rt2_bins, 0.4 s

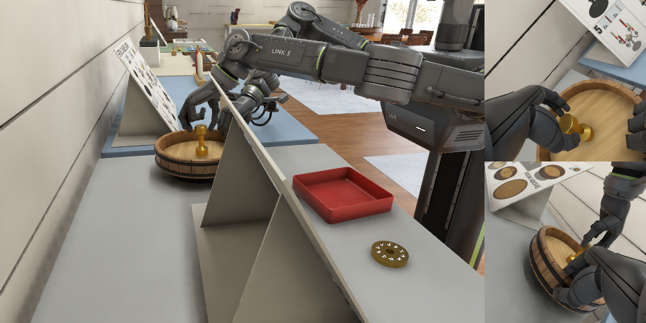R 578 -73 52, 25 20 -95, 74 59 32, 6, tips 14 29 104, 19 47 106, 4 47 105, -10 48 101, -23 54 92. L 668 -23 109, 0 0 -100, -98 21 0, 36, tips 13 -19 104, 20 -68 106, 5 -67 105, -8 -34 54, -18 -33 49. Base. Camera 758 753 366, -22 -89 -41, -97 23 1

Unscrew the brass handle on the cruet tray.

0 128 128 128 128 128 128 255 128 128 128 128 128 128 128 128 128 128 128 128 128 128 128 129 128 128 128 127 81 101 128 131 128 128 128 128 128 127 128 128 128 130 128 128 130 128 128 128
